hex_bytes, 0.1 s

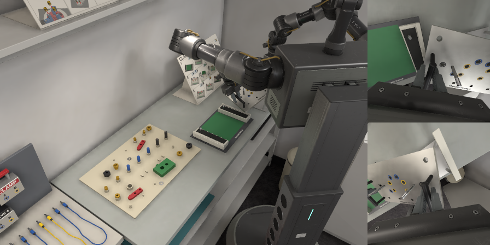R 479 841 1464, 0 100 0, 82 0 58, 13. L 287 928 1341, 36 93 8, 79 -35 50, 19. Base. Camera 1043, 0 63 78, 100 0 0

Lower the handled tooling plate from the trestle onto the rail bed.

800800800800800800FFB8017FC7FA800800800FEF800800800
